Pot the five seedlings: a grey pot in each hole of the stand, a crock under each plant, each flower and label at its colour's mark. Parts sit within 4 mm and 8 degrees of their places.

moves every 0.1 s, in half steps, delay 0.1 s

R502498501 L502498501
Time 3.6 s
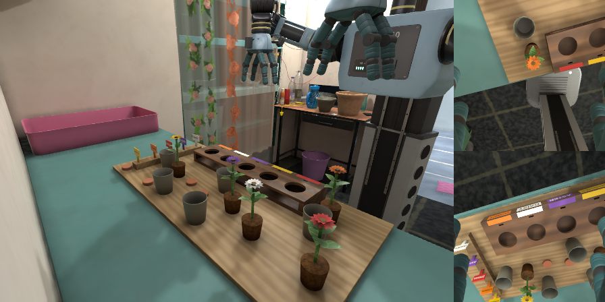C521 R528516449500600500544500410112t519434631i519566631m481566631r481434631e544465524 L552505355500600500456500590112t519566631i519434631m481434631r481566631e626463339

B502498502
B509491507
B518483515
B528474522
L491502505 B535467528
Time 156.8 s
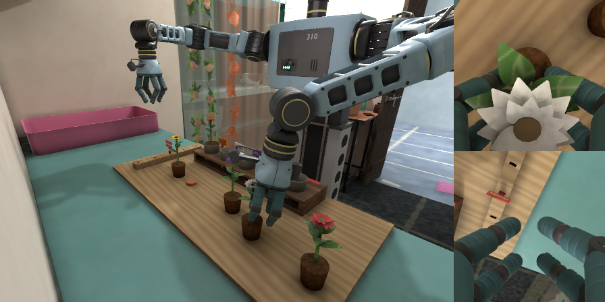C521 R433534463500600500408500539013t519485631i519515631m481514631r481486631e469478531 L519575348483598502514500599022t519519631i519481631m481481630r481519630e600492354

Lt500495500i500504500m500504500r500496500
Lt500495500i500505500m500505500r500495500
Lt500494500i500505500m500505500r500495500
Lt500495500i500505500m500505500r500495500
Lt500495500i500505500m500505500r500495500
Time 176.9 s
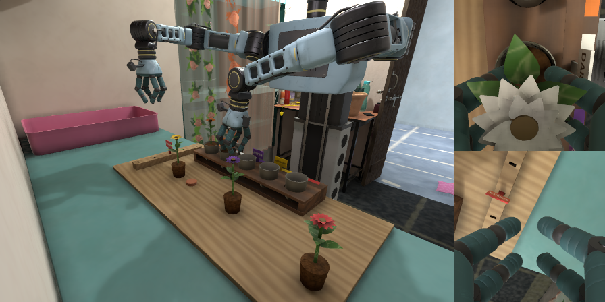C521 R433535463500600500408500539013t519485631i519515631m481514631r481486631e469478531 L507568428488598513574500567033t519525631i519476631m481475631r481525631e567490370

L529474472m500495500
L528456473
L525434474
L519412479
L514402478500498500500e533448483
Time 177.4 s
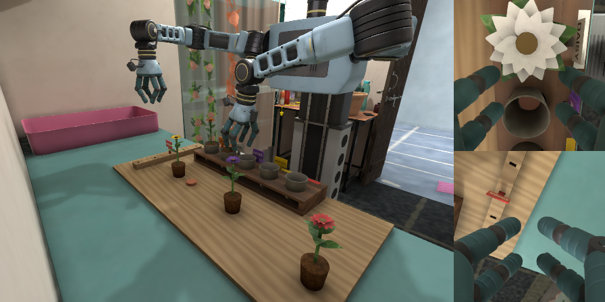C521 R433535463500600500408500539013t519485631i519515631m481514631r481486631e469478531 L512560422487598513574501567048t519532631i519468631m481468631r481532631e574484365

L510418460503490502500
L512444431505482504500
L514472392505470506500
L517490365506464509500
L519498349507458510500
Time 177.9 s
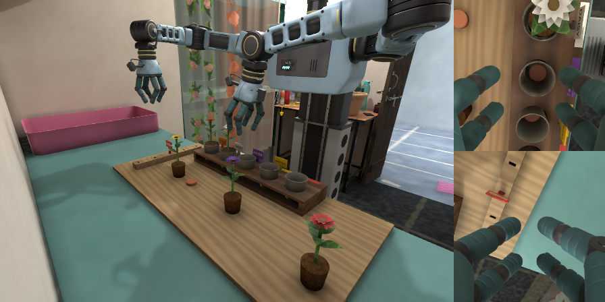C521 R433535463500600500408500539013t519485631i519515631m481514631r481486631e469479531 L513547409483598514566501575048t519532631i519468631m481468631r481532631e588480358

L520500345509456512500
L520500345507456510500
L518500351507458510500e584514486
L516500374506464509500e563508493
L512500401504472508500
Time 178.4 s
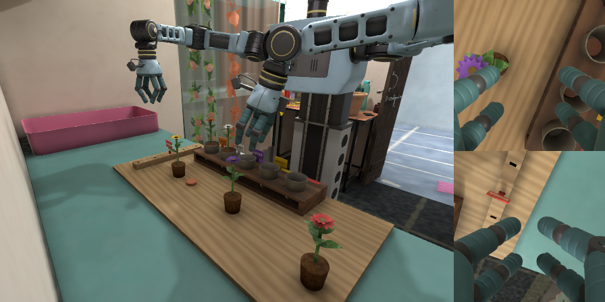C521 R433534463500600500408500539013t519485631i519515631m481514631r481486631e469478531 L517547377471595513540500592048t519532631i519468631m481468631r481532631e608483353

L509500442
hold
hold
hold
hold
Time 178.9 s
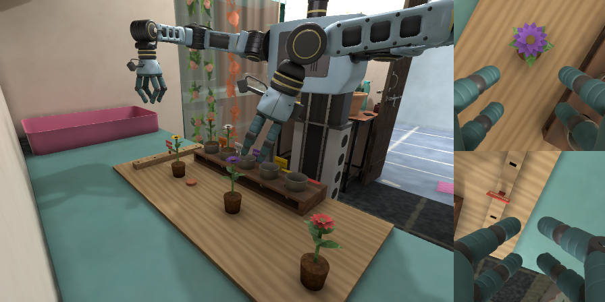C521 R433534463500600500408500539013t519485631i519515631m481514631r481486631e469478531 L518547367467594511531499595048t519532631i519468631m481468631r481532631e611484353

hold
hold
L502528501
L502560501
L502596501
L500610503499498502500
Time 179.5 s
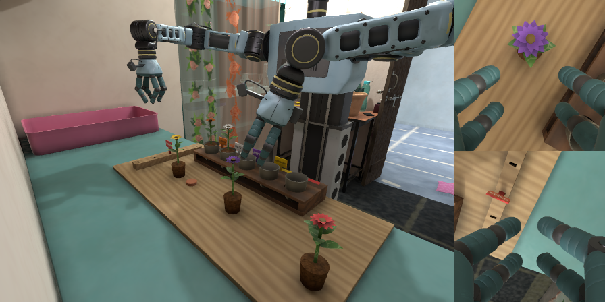C521 R433534463500600500408500539013t519485631i519515631m481514631r481486631e469478531 L518553367468594511531499595048t519532631i519468631m481468631r481532631e610487353

L500608503
L499594504t500495500i500506500m500506500r500494500e473530502
L487568508i500510500m500510500r500490500e466526505
L474546511t500495500i500505500m500505500r500495500e458518506
L461524515500500500500t500495500i500505500m500505500r500495500
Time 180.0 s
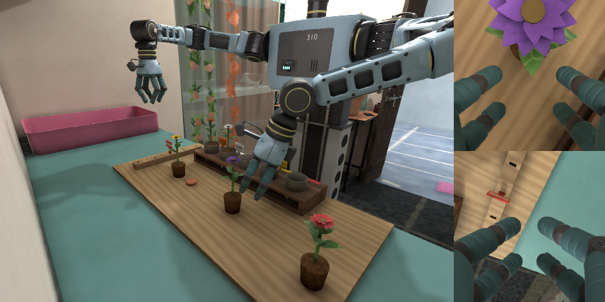C521 R433534462500600500408500539013t519485631i519515631m481514631r481486631e469478531 L516572368467594511531500595039t519528631i519473631m481474631r481527631e604493353

L458514516t500495500i500504500m500503500r500496500
L469504511t500497499i500505499m500505499r500495499
Lt500497500i500502500m500502500r500498500
Lt500496499i500505499m500505499r500495499
Lt500496500i500504500m500503500r500496500
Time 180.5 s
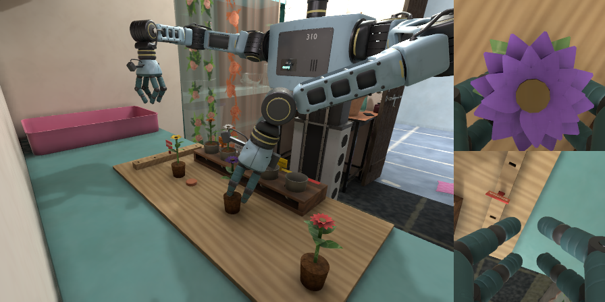C521 R433535463500600500408500539013t519485631i519515631m481514631r481486631e469478531 L509575370468594511531500595029t519523631i519478631m481478630r481522631e598494354

Lt500496500i500504500m500504500r500496500
Lt500496501i500504501m500503501r500496501
Lt500496501i500504501m500503501r500496501
Lt500495500i500504500m500504500r500496500
Lt500494500i500505500m500505500r500495500
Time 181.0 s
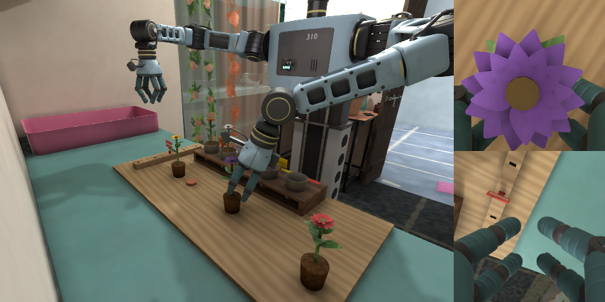C521 R433534463500600500408500539013t519485631i519515631m481514631r481486631e469478531 L509575370467594511531500595017t519516631i519484631m481483631r481516631e598494354

Lt500494500i500506500m500505500r500494500
Lt500495500m500505500
Lt500494500i500505500m500505500r500495500
Lt500494500i500506500m500505500r500494500
Lt500495500i500501500m500505500r500494500
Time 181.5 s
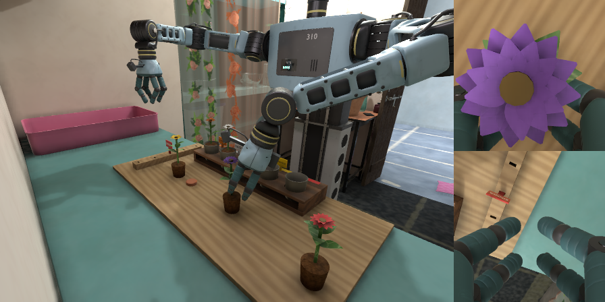C521 R433534463500600500408500539013t519485631i519515631m481514631r481486631e469478531 L509575370467594511530500595003t519509632i519489632m481490631r481509631e598494354

Lt500500499m500505500
Lt500496498i500506497m500502499r500498498
Lt500494497i500512495m500506497r500494496
Li500511496
hold
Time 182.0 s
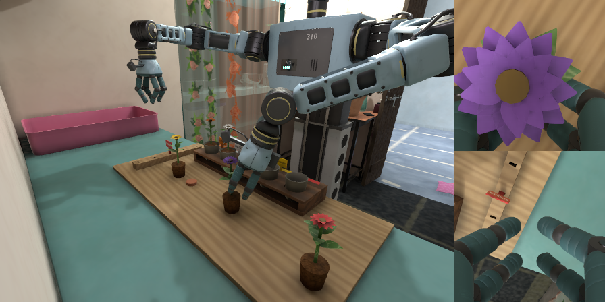C521 R433534463500600500408500539013t519485631i519515631m481514631r481486631e469478531 L509575370467594511530500595001t519507631i519490632m481493631r481506631e598494354

Li500509497
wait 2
L502470501
L502438501
L504400505500502500500
L507382518500506500500
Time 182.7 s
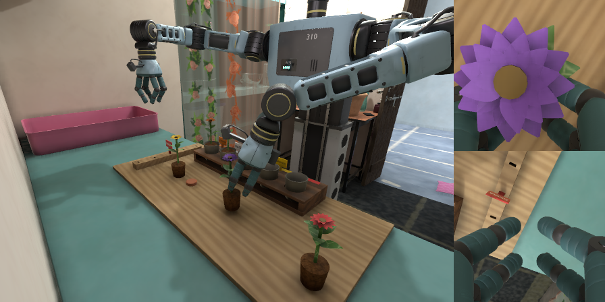C521 R433535462500600500408500539013t519485631i519515631m481514631r481486631e469478531 L509569370467594511530500595000t519507631i519490632m481493631r481506630e600491354

L517390551500518500500
L525412589500532500500
L532444623500546500500e496474502
L538470642500554500500e482484504
L540488649501556498500e471490505
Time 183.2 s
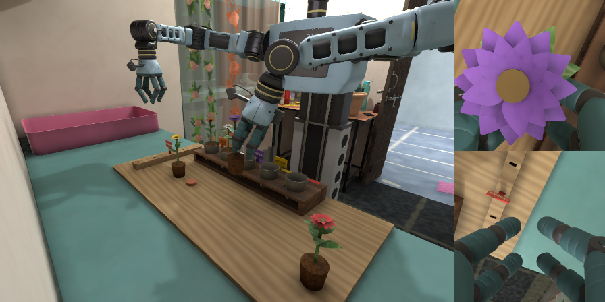C521 R433534463500600500408500539013t519485631i519515631m481514631r481486631e469478531 L513551385469594516548501588000t519507631i519490632m481493631r481506630e602484354

L539498643501552498500e461494508
L533508615501542498500
L525514582501532498500
L516514548
hold
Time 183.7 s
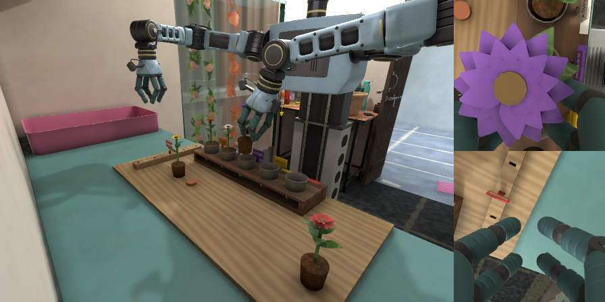C521 R433535463500600500408500539013t519485631i519515631m481514631r481486631e469478531 L520551410477594524572500569000t519507631i519490632m481493631r481506630e595484355

hold
hold
hold
L504526501501502506500
L506552499501502508500
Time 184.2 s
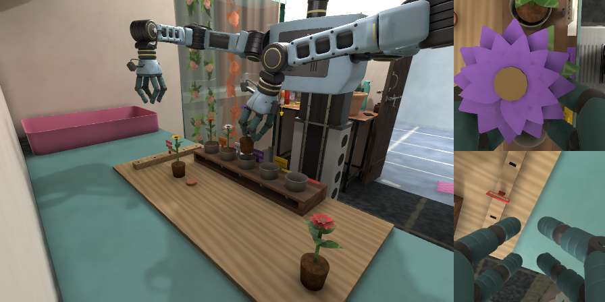C521 R433534463500600500408500539013t519485631i519515631m481514631r481486631e469478531 L520552411477594525574500567000t519507631i519490632m481493631r481506630e595485355

L506572499
L506572499
L503560500
L504546501
L502526501
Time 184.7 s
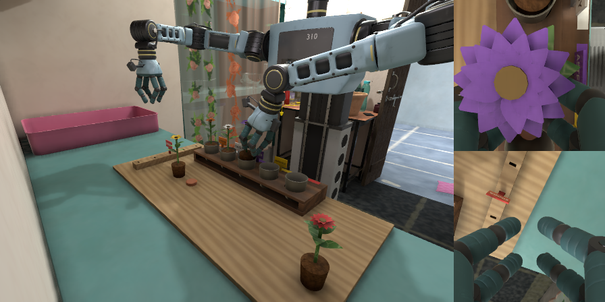C521 R433534463500600500408500539013t519485631i519515631m481514631r481486631e469478531 L520566411474593526574502567000t519507631i519490632m481493631r481506630e594492355

hold
hold
hold
Lt500497499i500505498m500502499r500497499
L503500500t499500500i500500499m500501500r500501500
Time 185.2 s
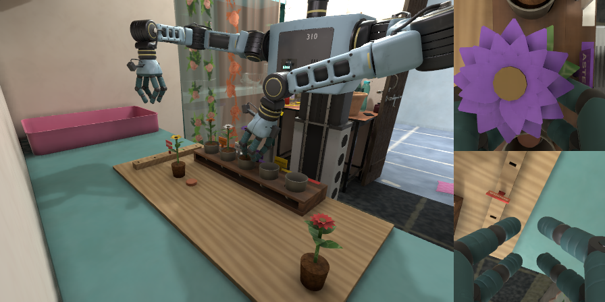C521 R433534463500600500408500539013t519485631i519515631m481514631r481486631e469478531 L520568411474593526574502567000t519507631i519490632m481493631r481506630e594492355

Lt500502500i500498500m500498500r500502500
Lt500504500i500496500m500496500r500505500
Lt501511499i500490499m500490500r500511500
Lt500512499i500490499m500489500r500512500
Li500493499
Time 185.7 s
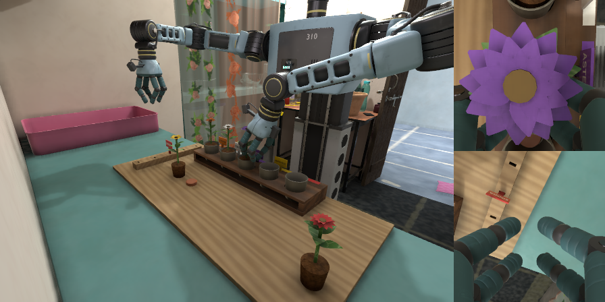C521 R433535463500600500408500539013t519485631i519515631m481514631r481486631e469478531 L520568411474593526574502567014t519514631i519484632m481487631r481512630e594492355

Lt500504500r500506501
hold
hold
Li500501500m500499500
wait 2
L510494490t500512500i500488500m500488500r500512500
L519488482
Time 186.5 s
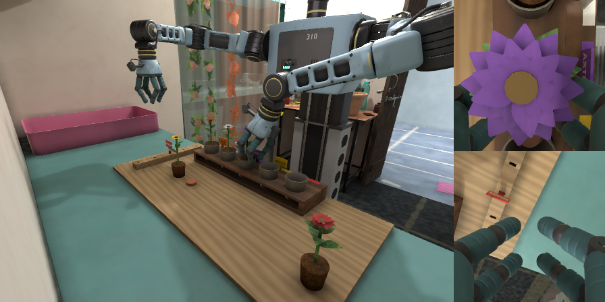C521 R433534463500600500408500539013t519485631i519515631m481514631r481486631e469478531 L521568411474593526574502567025t519521631i519480631m481480631r481520631e594492355

L526480472t500510500
L529470469
L529448472
L525426474
L518398483e538454496
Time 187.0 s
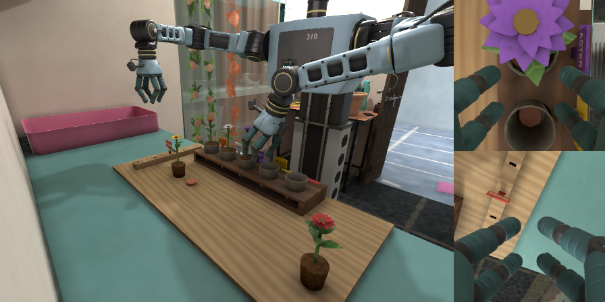C521 R433534463500600500408500539013t519485631i519515631m481514631r481486631e469478531 L525562406474593526574502567048t519532631i519468631m481468631r481532631e604489353

L510384493e526450499
L501392498500500500500e513450502
L491414506500498500500
L456440512501488498500
L417456520501476498500
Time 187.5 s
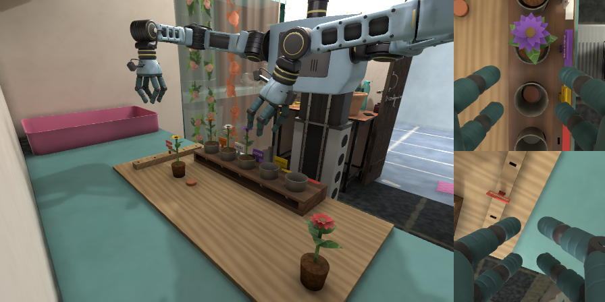C521 R433534463500600500408500539013t519485631i519515631m481514631r481486631e469479531 L526541404473593525574503568048t519532631i519468631m481468631r481532631e606480354

L378472528502464497500
L353482534501458498500
L341492540501454498500
L339500541500452500500
L345514538499452502500
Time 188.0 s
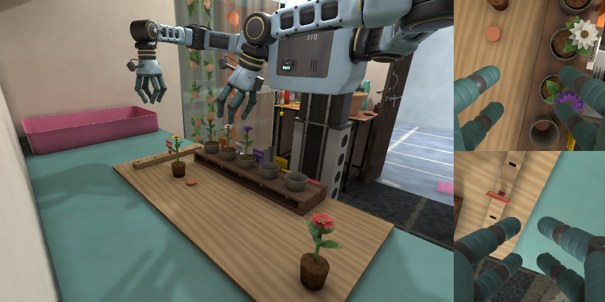C521 R433535463500600500408500539013t519485631i519515631m481514631r481486631e469479531 L499537410471594519554500584048t519532631i519468631m481468631r481532631e578477363

L361530535499456502500e380512592
L398546525499468502500
L438554516499480504500
L475542506
L494524501499496504500
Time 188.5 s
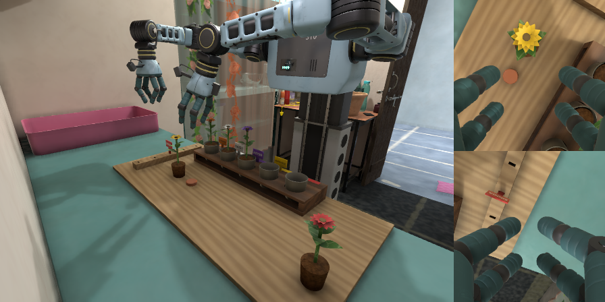C521 R433535463500600500408500539013t519485631i519515631m481514631r481486631e469478531 L475544416468594511532499595048t519532631i519468631m481468631r481532631e561480377

hold
hold
hold
L503530500498500496500
L503560500497500490500
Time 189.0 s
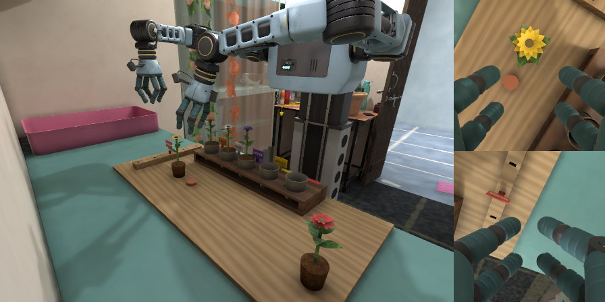C521 R433535463500600500408500539013t519485631i519515631m481514631r481486631e469478531 L474546416467594511531500595048t519532631i519468631m481468631r481532631e560481377

L503596500495500484500
L502614501493500482500
L502612501494500485500
L500598503t500494500i500506500m500505500r500495500
L489570504t500490500i500510500
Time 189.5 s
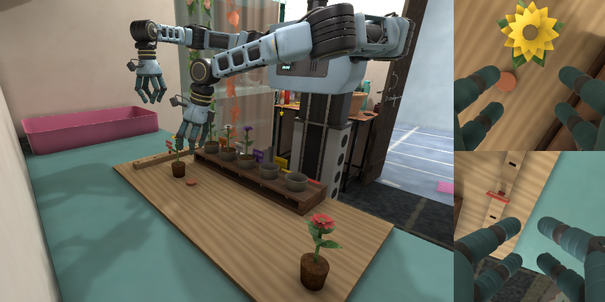C521 R433535463500600500408500539013t519485631i519515631m481514631r481486631e469478531 L474567416478597507531500595048t519532631i519468631m481468631r481532631e555492384

L476548509t500495500i500505500r500495500
L460526513t500495500i500505500m500505500r500495500
L458514516t500497500i500504500m500505500r500494500
L469504511t500497500m500505500
Lt500497499i500505499m500504499r500495499
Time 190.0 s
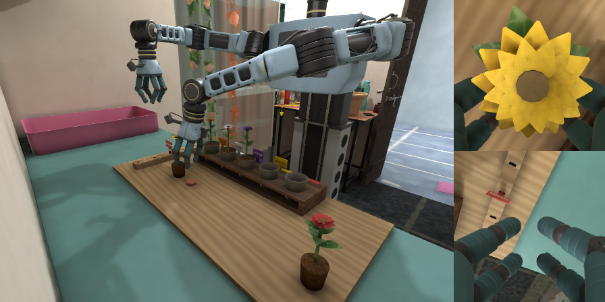C521 R433535463500600500408500539013t519485631i519515631m481514631r481486631e469478531 L468576418479597507531500595030t519523631i519476631m481475631r481524631e550499394

Lt500495499i500507498m500507499r500493498
Lt500495500i500505500m500505500r500495500
L503498500500500500500
Lt500497501i500503501m500503501r500497501
Lt500496500i500504500m500504500r500496500
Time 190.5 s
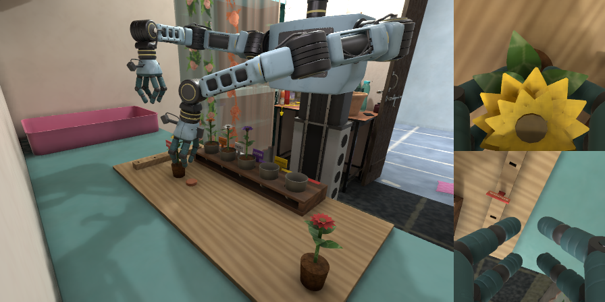C521 R433534463500600500408500539013t519485631i519515631m481514631r481486631e469478531 L466575418478597507531500595018t519517631i519483631m481482631r481518631e550500395

Lt500495500i500504500m500504500r500495500
Lt500495500i500505500m500505500r500495500
Lt500495500i500504500m500504500r500495500
Lt500495500i500504500m500504500r500495500
Lt500495500i500504500m500505500r500495500
